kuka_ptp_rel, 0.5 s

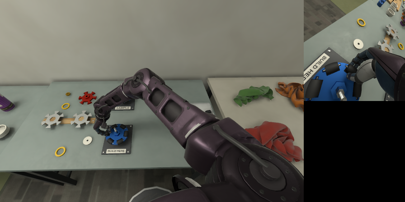R joints 81 7 -131 60 -60 34 160, 509 6 54, -25 -25 -93, 43 83 -34, 18, tips 13 23 104, 20 54 106, 5 54 105, -9 36 47, -18 35 43. Torso joints 754. Base. Head -31 50. Camera 118 -41 691, 55 -33 -77, -51 -86 0

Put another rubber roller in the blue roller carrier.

PTP_REL {A1 0.40, A2 -0.60, A3 -1.34, A4 2.65, A5 -7.55, A6 -2.36, A7 7.81}
GRIP(3.5)
SET_thumb({thumb_x -0.7, thumb_y -0.4, thumb_z 0.6})
SET_index({index_x 0.7, index_y 0.2, index_z 0.6})
SET_torso({t1 1.2})
